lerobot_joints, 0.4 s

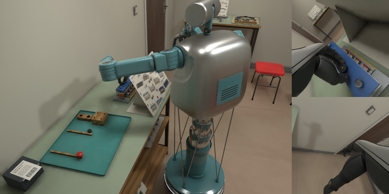R joints 48 18 -23 116 20 -112 30, 515 -181 242, 0 0 -100, 100 0 0, 96, tips 15 -12 123, 21 106 124, 4 106 125. L joints 80 71 -90 95 112 -48 -50, 466 332 120, -1 1 -100, -48 88 1, 29, tips 15 -25 124, 23 -68 125, 7 -69 125. Torso joints 346. Base. Camera -771 836 898, 72 -40 -57, -50 -86 -3
{"right_j1.pos": 48.0, "right_j2.pos": 17.7, "right_j3.pos": -22.6, "right_j4.pos": 115.6, "right_j5.pos": 20.1, "right_j6.pos": -112.3, "right_j7.pos": 30.1, "right_grip.pos": 100, "right_thumb_x.pos": 15.1, "right_thumb_y.pos": -11.9, "right_thumb_z.pos": 123.1, "right_index_x.pos": 21.2, "right_index_y.pos": 105.6, "right_index_z.pos": 124.3, "right_middle_x.pos": 4.1, "right_middle_y.pos": 106.2, "right_middle_z.pos": 125.3, "left_j1.pos": 79.5, "left_j2.pos": 71.0, "left_j3.pos": -90.3, "left_j4.pos": 94.9, "left_j5.pos": 111.9, "left_j6.pos": -48.1, "left_j7.pos": -50.5, "left_grip.pos": 30, "left_thumb_x.pos": 15.1, "left_thumb_y.pos": -24.9, "left_thumb_z.pos": 124.0, "left_index_x.pos": 23.5, "left_index_y.pos": -68.3, "left_index_z.pos": 125.0, "left_middle_x.pos": 6.7, "left_middle_y.pos": -68.8, "left_middle_z.pos": 125.1, "t1.pos": 346.2, "forward.pos": 0.0, "left.pos": 0.0, "turn_left.pos": 0.0}

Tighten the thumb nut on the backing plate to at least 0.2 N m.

{"right_j1.pos": 48.0, "right_j2.pos": 17.7, "right_j3.pos": -22.6, "right_j4.pos": 115.6, "right_j5.pos": 20.0, "right_j6.pos": -112.3, "right_j7.pos": 30.1, "right_grip.pos": 100, "right_thumb_x.pos": 15.0, "right_thumb_y.pos": -11.9, "right_thumb_z.pos": 123.1, "right_index_x.pos": 21.2, "right_index_y.pos": 105.6, "right_index_z.pos": 124.3, "right_middle_x.pos": 4.0, "right_middle_y.pos": 106.1, "right_middle_z.pos": 125.3, "left_j1.pos": 80.5, "left_j2.pos": 74.8, "left_j3.pos": -93.0, "left_j4.pos": 103.7, "left_j5.pos": 95.5, "left_j6.pos": -38.5, "left_j7.pos": -22.2, "left_grip.pos": 30, "left_thumb_x.pos": 15.0, "left_thumb_y.pos": -25.3, "left_thumb_z.pos": 124.3, "left_index_x.pos": 23.4, "left_index_y.pos": -68.3, "left_index_z.pos": 125.5, "left_middle_x.pos": 6.8, "left_middle_y.pos": -68.9, "left_middle_z.pos": 125.1, "t1.pos": 346.2, "forward.pos": 0.0, "left.pos": 0.0, "turn_left.pos": 0.0}
